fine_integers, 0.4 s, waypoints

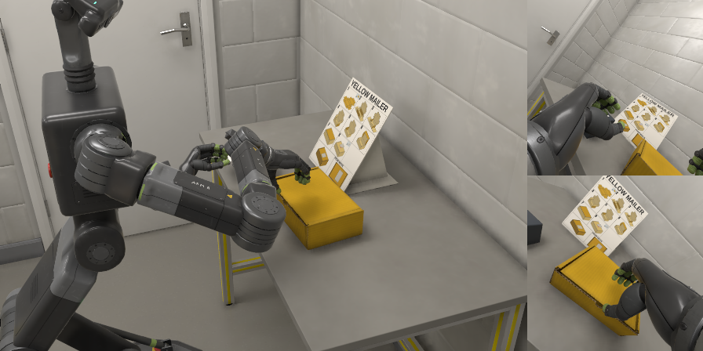R 478 -1 933, 20 6 -98, 94 26 21, 52, tips 15 13 124, 21 80 126, 4 80 125, -12 81 121, -28 83 109. L 349 189 940, 99 -17 -2, -16 -91 -38, 24, tips 15 -27 125, 21 -67 126, 4 -66 125, -13 -67 121, -27 -68 110. Base. Camera 24 -1335 1802, 24 82 -51, 96 -29 -3
47811,-92,93283,18147,23938,2575,5205,1501,1330,12445,2134,8044,12569,360,8026,12521,-1239,8092,12150,-2782,8273,10923,34922,18885,93978,-20580,5883,-20882,2436,1494,-2720,12463,2090,-6667,12576,417,-6644,12539,-1259,-6671,12130,-2750,-6845,10962,0,0,0

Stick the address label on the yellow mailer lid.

52849,-4246,95757,13344,27288,2885,5207,1513,1401,12451,2130,7987,12532,357,8020,12520,-1237,8060,12152,-2774,8233,10918,33738,22608,92190,-17812,9419,-17087,2415,1518,-2718,12461,2088,-6673,12575,421,-6566,12543,-1260,-6607,12142,-2756,-6854,10962,4,21,-1
